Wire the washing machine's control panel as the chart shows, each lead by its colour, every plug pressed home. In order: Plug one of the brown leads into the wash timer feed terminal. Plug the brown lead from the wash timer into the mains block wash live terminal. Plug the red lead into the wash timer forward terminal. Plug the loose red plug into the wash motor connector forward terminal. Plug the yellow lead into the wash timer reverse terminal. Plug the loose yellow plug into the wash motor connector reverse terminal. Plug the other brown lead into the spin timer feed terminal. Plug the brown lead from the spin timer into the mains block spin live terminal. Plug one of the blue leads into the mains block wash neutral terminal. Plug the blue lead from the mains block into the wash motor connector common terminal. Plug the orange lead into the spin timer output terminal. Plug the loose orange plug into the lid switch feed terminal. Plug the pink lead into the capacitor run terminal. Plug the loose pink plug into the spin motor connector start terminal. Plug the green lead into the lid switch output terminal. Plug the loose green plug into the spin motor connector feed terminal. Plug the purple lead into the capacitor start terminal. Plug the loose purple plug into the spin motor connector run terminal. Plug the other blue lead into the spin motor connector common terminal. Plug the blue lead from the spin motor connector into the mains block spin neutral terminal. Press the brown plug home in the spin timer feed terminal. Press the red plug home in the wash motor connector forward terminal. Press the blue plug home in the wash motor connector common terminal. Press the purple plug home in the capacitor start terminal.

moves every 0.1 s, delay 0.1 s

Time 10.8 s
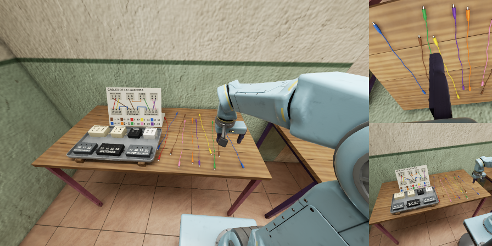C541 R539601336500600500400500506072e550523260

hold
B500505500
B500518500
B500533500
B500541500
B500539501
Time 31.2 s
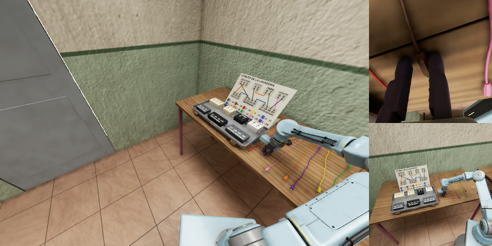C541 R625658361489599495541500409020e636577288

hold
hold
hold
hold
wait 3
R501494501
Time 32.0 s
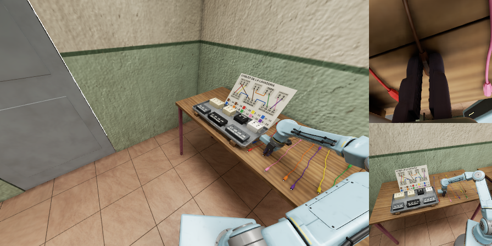C541 R625658361489599495541500409009e636577288

R501488501
R501481502
R503475502
R507470504503498496500e492485494
R512467506505496491500e491482491
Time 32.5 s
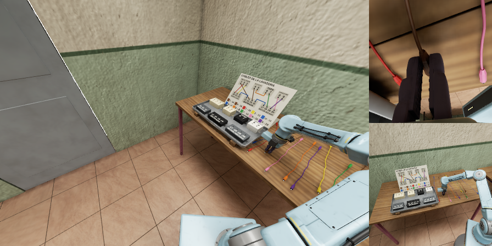C541 R626651361489599495541500409009e633573287

R516466506507495489500e490480490
R516465507508494488500e489480489
R516465507508494487500e489481488
R516464507508495486500e489482489
R516463508508495487500e489484489
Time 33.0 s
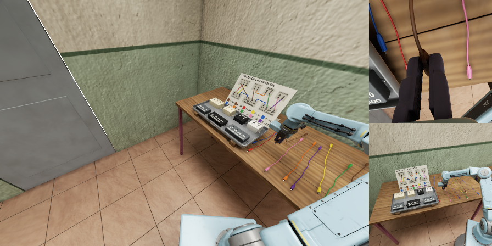C541 R634632365509599508550502413009e628563281

R516463508508494487500e490486490
R516462508508494487500e491487490
R516462508508494486500e492488490
R515463507508495487500e493490489
R514464508509494488500e494492488
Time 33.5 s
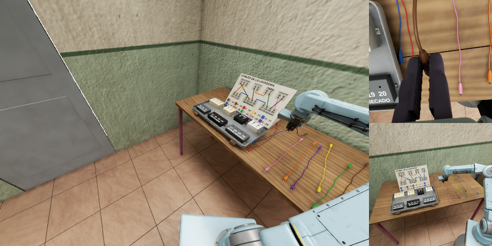C541 R642611369531592525559501420009e623555276

R511466507510493488500e496494487
R507470508511493489500e498496486
R506470507511493490500e499497485
R506470506511493491500e500498484
R505469505512493490500e502499485
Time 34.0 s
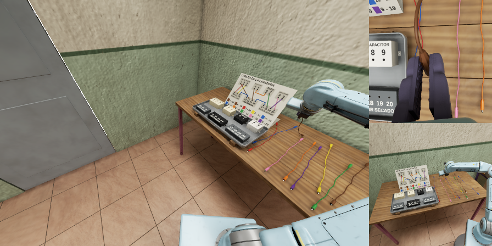C541 R648593373545577545569502428009e621552269

R505469506511493490500
R506470506511493490500
R506470506511493490500
R506470505511493490500e507507488
R505469505512493491500e509509489
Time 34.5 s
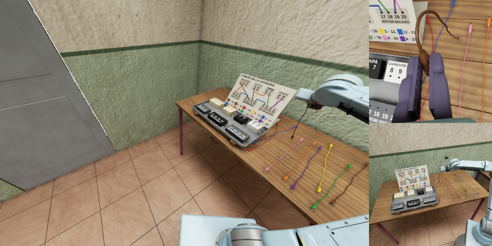C541 R650576376550556566579502438009e622552261

R505469505512493491500e509508490
R503469505511493490500e508508492
R497470505510493492500e506506495
R490470506509493495500e503504498
R487469506508493496500e501502500
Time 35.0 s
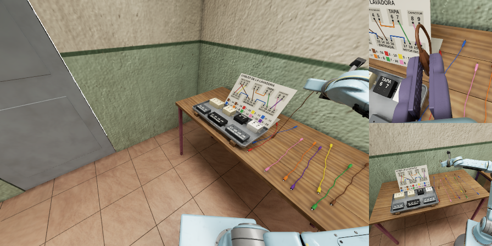C541 R652560379548533581586500449009e626556257

R487470506508494496500e501501501
R486468506508494496500e502501503
R486469507507494496500
R489475506506495497500
R492483504505496498500
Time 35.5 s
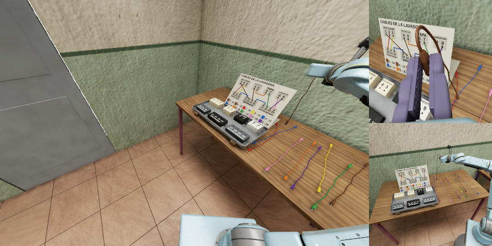C541 R644542382539517590592500460009e626556258

R496491501
R499497500
hold
hold
hold
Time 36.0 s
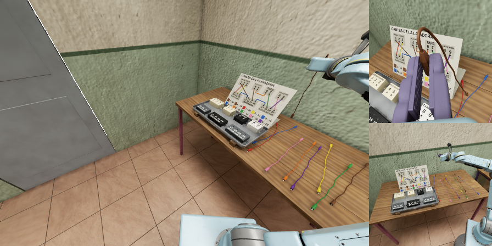C541 R642538383536513592593500463009e626556259

hold
hold
hold
hold
hold
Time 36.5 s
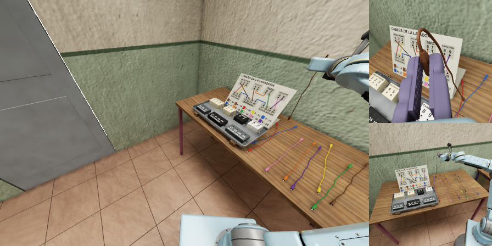C541 R642538383536513592593500463009e626556259

hold
hold
hold
hold
hold
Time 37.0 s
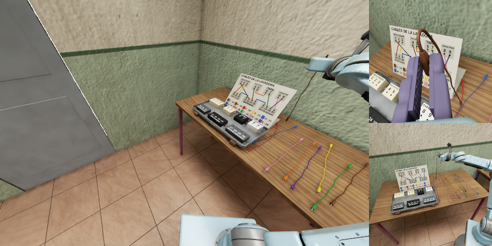C541 R642538383536513592593500463009e626556259

hold
hold
hold
hold
hold
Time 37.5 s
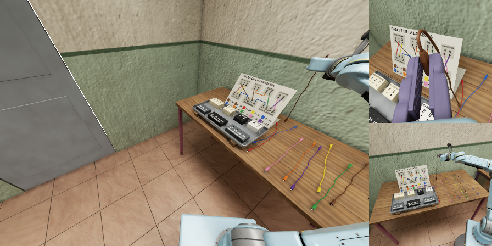C541 R642538383536513592593500463009e626556259

hold
hold
hold
hold
hold
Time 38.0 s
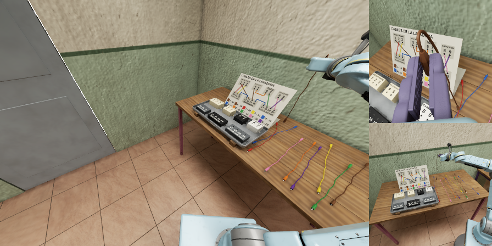C541 R642538383536513592593500463009e626556259

hold
hold
hold
hold
hold
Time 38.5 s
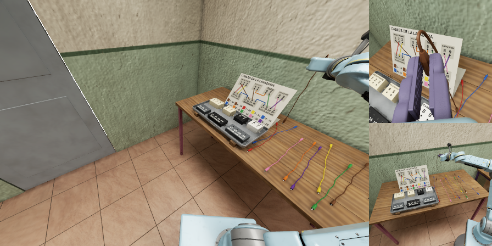C541 R642538383536513592593500463009e626556259

hold
hold
hold
hold
hold
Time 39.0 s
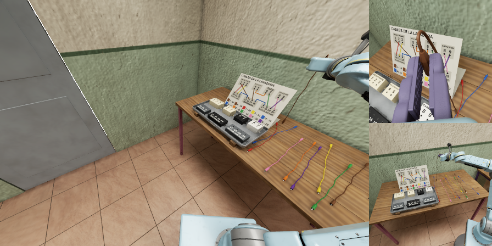C541 R642538383536513592593500463009e626556259

hold
hold
hold
R498500501
R496501501
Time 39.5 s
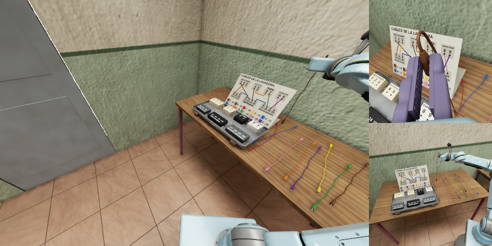C541 R642538383536513592593500463009e626556259

R494501501
R493501501
R490503503
R486504505500501500500e497498504
R482505506
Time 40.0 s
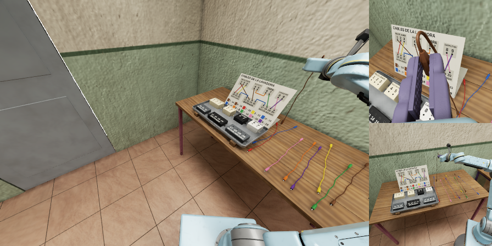C541 R639538384536513592593500463009e625555259

R478505506500501500500
R475506506
R473508507500501500500
R471509508500502500500e491492510
R468509508500502500500e490491512
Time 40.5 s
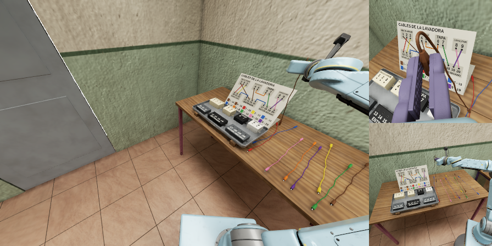C541 R627542388538512592592500461009e621551262

R467509509500502500500e488490513
R467509509e485489515
R467509510500502500500e484489515
R469508508e484490515
R474506507500501500500e486492513
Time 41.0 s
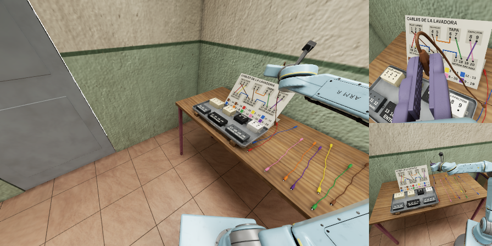C541 R609547392541512590591500458009e614546269

R478505506500501500500e488493511
R482505505e489494510
R484504504500501500500e491495508
R488503503
R491502502
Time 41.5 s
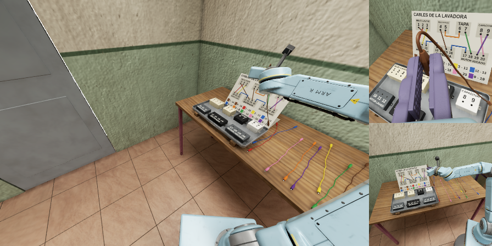C541 R597549396543512589590500456009e608542275

R493502501
R495501501
R498501501
hold
hold
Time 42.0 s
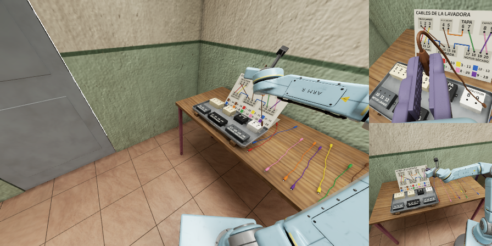C541 R594550396544512589590500456009e606541277

hold
hold
hold
hold
hold
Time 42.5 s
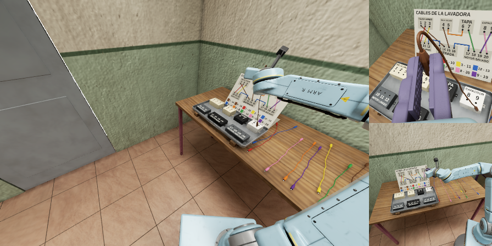C541 R594550396543512589590500456009e606541277

hold
hold
hold
hold
hold
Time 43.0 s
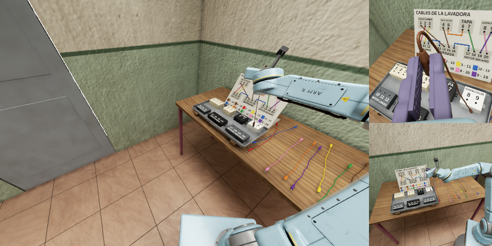C541 R594550396543512589590500456009e606541277

hold
hold
hold
hold
hold
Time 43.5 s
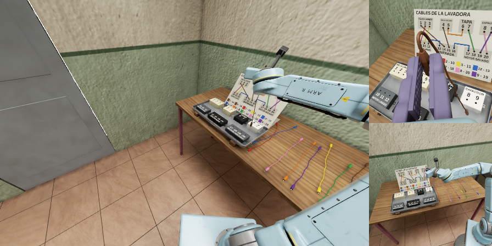C541 R594550396543512589590500456009e606541277

hold
hold
hold
hold
hold
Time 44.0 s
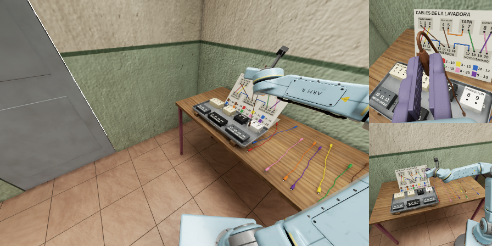C541 R594550396543512589590500456009e606541277

hold
hold
hold
hold
hold
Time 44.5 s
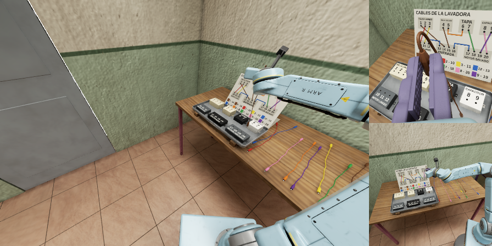C541 R594550396543512589590500456009e606541277

hold
hold
hold
hold
hold
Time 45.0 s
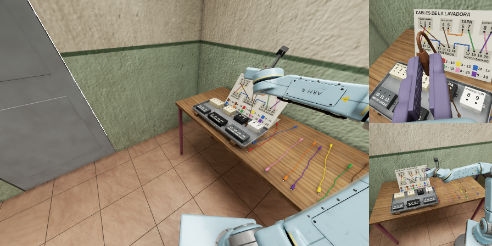C541 R594550396543512589590500456009e606541277

hold
hold
hold
hold
hold
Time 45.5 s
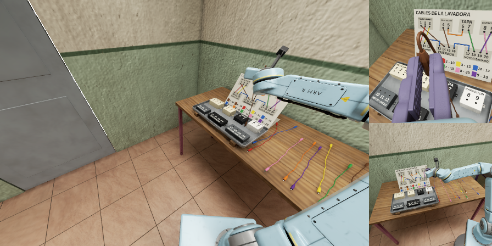C541 R594550396543512589590500456009e606541277

hold
hold
hold
hold
hold
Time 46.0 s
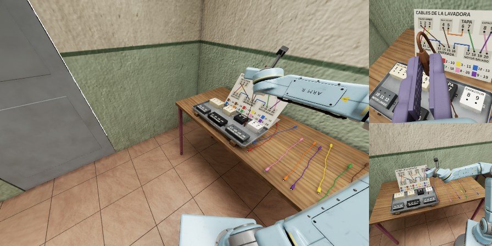C541 R594550396543512589590500456009e606541277

hold
hold
hold
hold
hold
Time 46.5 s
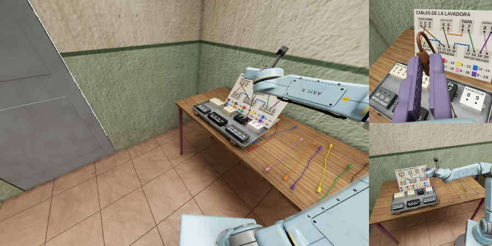C541 R594550396543512589590500456009e606541277

hold
hold
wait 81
R501502501
R502505503
R504509504
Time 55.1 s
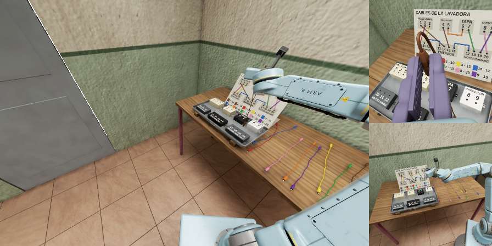C541 R594551397544512589590500456009e606541277

R505511505
R504511505
R504510505
R504511505
R503512504
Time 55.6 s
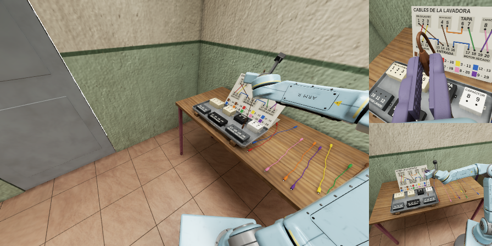C541 R597557399544512589590500456009e608544280

R500512504e505506507
R498511504e504506508
R498512505e503505509
R497513505e502505510
R494515509e501506514
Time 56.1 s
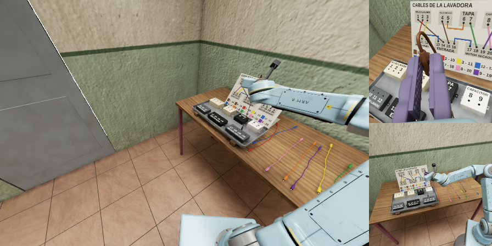C541 R596563402544512589590500456009e611547283

R490516513e499507519
R490516515e499508522
R491516515e499509522
R490516516e499510523
R489518518e498512525
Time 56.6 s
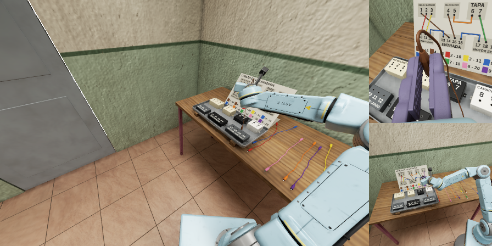C541 R591572409544512589590500456009e611551293

R488521521e497515529
R487524524e496518532
R486524525e495519533
R485525525e494521533
R486524525e493521531
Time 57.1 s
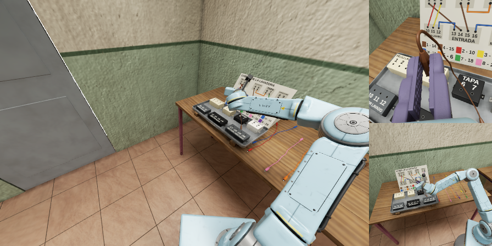C541 R584584421544512589590500456009e609559309

R487524526e493523530
R487523527500497500500e495524527
R488523529500495500500e496525525
R488523529500493500500e497525523
R488524529500493500500e497526521
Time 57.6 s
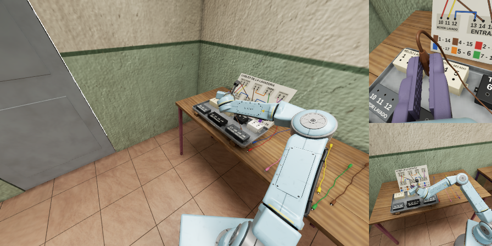C541 R577597436540512591592500460009e605572325

R489524530500493500500e495527521
R489524531500493500500
R488523530500493500500
R488522529500493500500
R491520526500493500500
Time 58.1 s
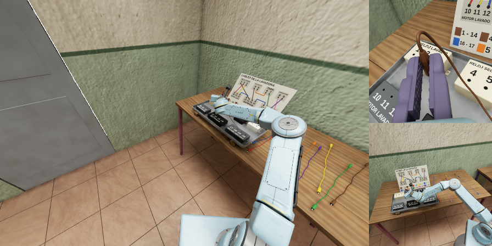C541 R571610453528513595596500472009e602586337

R494517523501493500500
R494515522501493500500
R495517523500494500500
R495516522500494500500
R495516521501494500500
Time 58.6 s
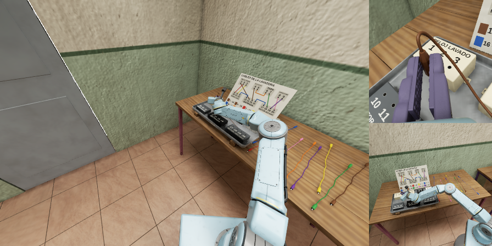C541 R567619466517512598599500483009e596597344

R495516521501494500500
R496515520501494500500
R497512517501495500500
R498510512500497500500
R499505506500498500500
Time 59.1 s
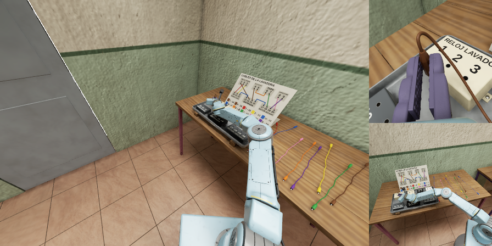C541 R565627477507511599600500493009e590607350

R500502502
hold
hold
hold
hold
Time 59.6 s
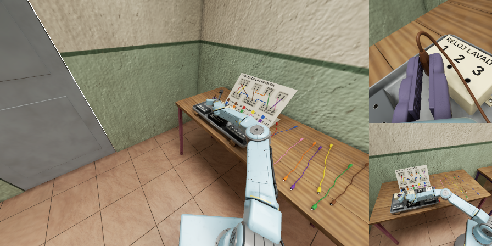C541 R565628478505511599600500495009e589609351

hold
hold
hold
hold
hold
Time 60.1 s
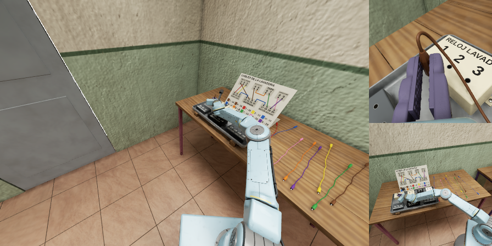C541 R565628478505511599600500495009e589609351

hold
hold
hold
hold
hold
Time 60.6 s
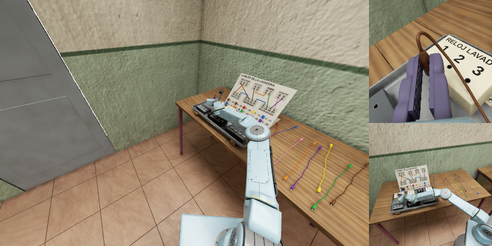C541 R565628478505511599600500495009e589609351

hold
R501501504
R501502509
R502503514
R503503516
R503504517
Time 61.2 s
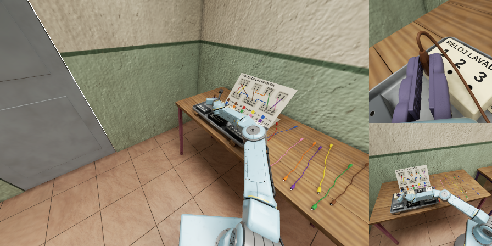C541 R566629481505511599600500495009e584611353

R501504515
R501502512
R501502509
R501502506
R501501504
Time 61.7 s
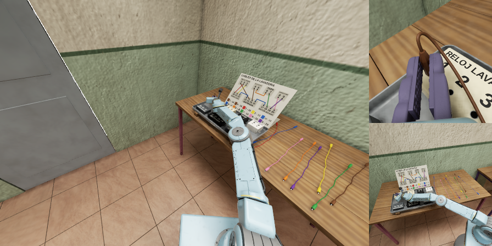C541 R567630489505511599600500495009e572617357

R500500503
R500500501
hold
hold
hold
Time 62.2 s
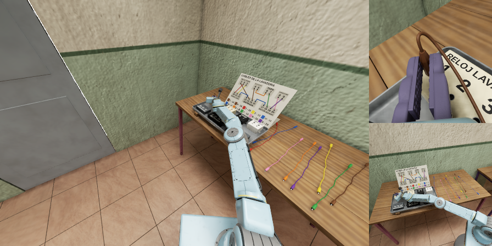C541 R567631490505511599600500495009e568619358

R500502501
R500504501
R499505501
R500504500
R500504500
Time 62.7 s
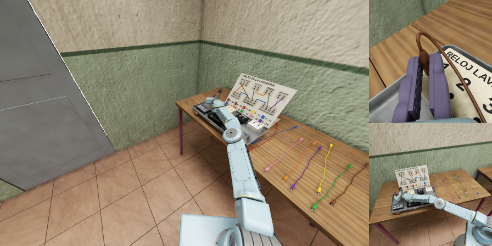C541 R566632490505511599600500495009e567620358

R501504500
R500503500
hold
hold
R500504500
R500506500
